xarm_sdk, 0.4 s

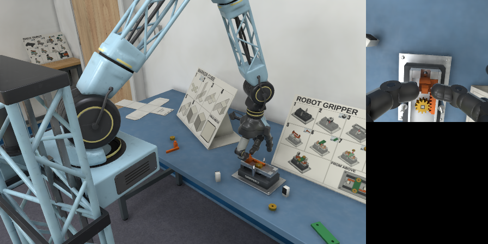R 582 -181 89, 3 10 -99, 99 -11 2, 15, tips 0 -23 158, 30 96 176, 0 16 161, -30 95 176. Base. Camera -289 -628 717, 67 60 -44, 64 -77 -6
arm.set_servo_cartesian([582.5, -180.9, 89.3, 178.7, -5.8, 83.9])
arm.set_gripper_position(84)
arm.move_thumb(0.0, -22.8, 158.4)
arm.move_index(30.3, 95.7, 175.9)
arm.move_middle(0.0, 15.6, 160.6)
arm.move_ring(-30.3, 94.9, 175.9)
base.move(0.0, 0.0, 0.0)

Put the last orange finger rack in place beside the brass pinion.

arm.set_servo_cartesian([583.0, -175.5, 111.0, 178.6, -5.8, 81.8])
arm.set_gripper_position(183)
arm.move_thumb(0.0, -29.8, 158.4)
arm.move_index(30.3, 123.2, 158.4)
arm.move_middle(0.0, 26.6, 159.6)
arm.move_ring(-30.3, 121.8, 159.3)
